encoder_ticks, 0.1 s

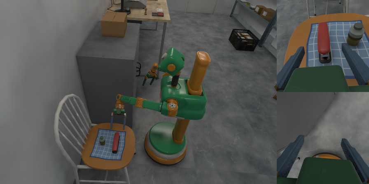R joints 126 131 -119 122 -108 86 -126, 227 -400 487, 26 0 -97, -83 -50 -22, 80. L joints 86 -15 -135 30 84 -107 132, 432 200 544, -1 86 -51, 100 1 0, 80. Torso joints 404. Camera 275 954 1592, 2 -74 -67, -100 -6 4
3476,3543,695,3435,814,3028,618,80,3024,1875,513,2392,3002,831,3555,80,404

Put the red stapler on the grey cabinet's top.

3476,3544,693,3434,813,3026,617,80,3022,1887,513,2407,3000,839,3564,80,404
